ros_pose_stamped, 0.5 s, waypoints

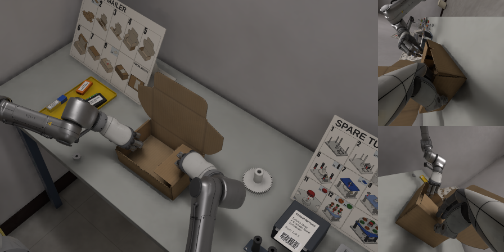R 635 -126 91, 32 40 -86, 5 90 44, 17, tips 16 33 134, 25 64 134, 7 69 135, -11 43 72. L 631 105 36, 58 2 -81, -6 100 -2, 4, tips 16 -37 134, 25 -56 135, 7 -58 135, -11 -47 60. Base. Camera 61 -630 1202, 49 42 -76, 65 -76 0
right_pose: {position: {x: 0.6346, y: -0.1265, z: 0.0905}, orientation: {x: 0.060, y: 0.962, z: 0.219, w: 0.152}}
right_gripper: {position: 0.0172}
right_thumb: {thumb_x: 0.0156, thumb_y: 0.0329, thumb_z: 0.1344}
right_index: {index_x: 0.0246, index_y: 0.0639, index_z: 0.1335}
right_middle: {middle_x: 0.0068, middle_y: 0.0686, middle_z: 0.1352}
right_ring: {ring_x: -0.0107, ring_y: 0.0433, ring_z: 0.0717}
left_pose: {position: {x: 0.6308, y: 0.1053, z: 0.0357}, orientation: {x: -0.033, y: 0.952, z: 0.002, w: 0.304}}
left_gripper: {position: 0.0042}
left_thumb: {thumb_x: 0.0163, thumb_y: -0.0367, thumb_z: 0.1340}
left_index: {index_x: 0.0254, index_y: -0.0563, index_z: 0.1352}
left_middle: {middle_x: 0.0070, middle_y: -0.0579, middle_z: 0.1355}
left_ring: {ring_x: -0.0114, ring_y: -0.0467, ring_z: 0.0600}
base: {forward: 0.0000, left: 0.0000, turn_left: 0.000}

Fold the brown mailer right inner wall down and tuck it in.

right_pose: {position: {x: 0.6354, y: -0.1182, z: 0.0537}, orientation: {x: 0.053, y: 0.956, z: 0.081, w: 0.276}}
right_gripper: {position: 0.0205}
right_thumb: {thumb_x: 0.0151, thumb_y: 0.0335, thumb_z: 0.1336}
right_index: {index_x: 0.0266, index_y: 0.0694, index_z: 0.1361}
right_middle: {middle_x: 0.0067, middle_y: 0.0689, middle_z: 0.1352}
right_ring: {ring_x: -0.0106, ring_y: 0.0433, ring_z: 0.0720}
left_pose: {position: {x: 0.6318, y: 0.1053, z: 0.0306}, orientation: {x: -0.034, y: 0.953, z: 0.001, w: 0.301}}
left_gripper: {position: 0.0000}
left_thumb: {thumb_x: 0.0143, thumb_y: -0.0568, thumb_z: 0.1270}
left_index: {index_x: 0.0227, index_y: -0.0460, index_z: 0.1307}
left_middle: {middle_x: 0.0066, middle_y: -0.0535, middle_z: 0.1337}
left_ring: {ring_x: -0.0113, ring_y: -0.0467, ring_z: 0.0599}
base: {forward: -0.0001, left: 0.0000, turn_left: 0.000}
